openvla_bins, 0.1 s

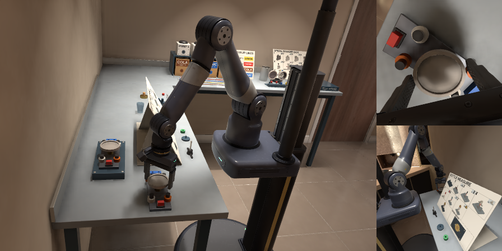R -108 199 1009, -11 89 43, -89 -28 35, 88. Base. Camera 676, 11 -90 -43

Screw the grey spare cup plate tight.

128 128 128 128 128 128 192 128 128 128
